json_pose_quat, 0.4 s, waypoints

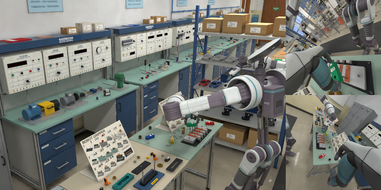R 597 -401 383, 0 0 -100, 17 99 0, 22, tips 24 29 133, 25 88 135, 9 54 92. L 478 210 159, 20 -9 -97, 42 91 0, 52, tips 21 -9 153, 21 -107 155, 9 -55 79. Base. Camera -1105 1653 1169, 81 -49 -34, -52 -86 0
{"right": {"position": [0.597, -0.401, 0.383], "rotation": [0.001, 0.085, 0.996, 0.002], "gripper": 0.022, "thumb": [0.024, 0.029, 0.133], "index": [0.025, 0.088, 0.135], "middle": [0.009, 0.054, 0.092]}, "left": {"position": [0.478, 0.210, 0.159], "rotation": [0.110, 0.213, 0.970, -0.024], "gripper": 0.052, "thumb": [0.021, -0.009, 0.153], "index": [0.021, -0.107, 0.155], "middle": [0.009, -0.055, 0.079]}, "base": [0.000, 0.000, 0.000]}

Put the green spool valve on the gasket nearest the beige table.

{"right": {"position": [0.598, -0.401, 0.384], "rotation": [0.000, 0.085, 0.996, 0.001], "thumb": [0.025, 0.028, 0.134]}, "left": {"position": [0.470, 0.201, 0.153], "rotation": [0.098, 0.420, 0.901, -0.047], "gripper": 0.036, "thumb": [0.023, -0.035, 0.151], "index": [0.023, -0.081, 0.152]}}
